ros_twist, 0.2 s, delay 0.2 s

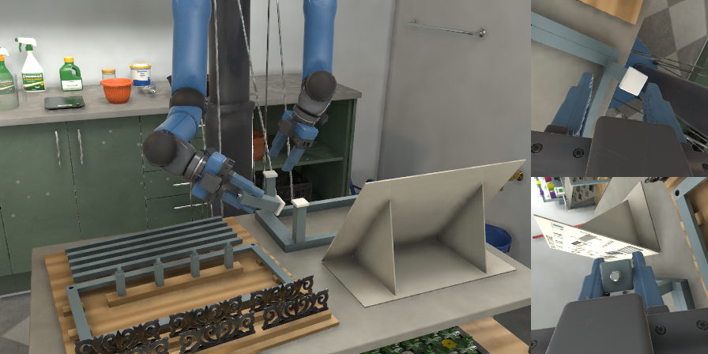R 567 -314 1047, 58 67 -46, -21 -42 -88, 29. L 361 -106 1038, -30 -30 -90, -94 -4 33, 56. Base. Camera 1412 -826 1492, -78 50 -37, 53 85 2

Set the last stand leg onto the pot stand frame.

right_twist: {linear: {x: -0.027, y: 0.186, z: 0.064}, angular: {x: 0.74, y: 0.18, z: 0.13}}
right_gripper: {position: 0.001}
left_twist: {linear: {x: 0.096, y: 0.002, z: 0.028}, angular: {x: -0.45, y: 0.77, z: 0.79}}
left_gripper: {position: 0.056}
cmd_vel: {linear: {x: 0.000, y: 0.000}, angular: {z: 0.00}}
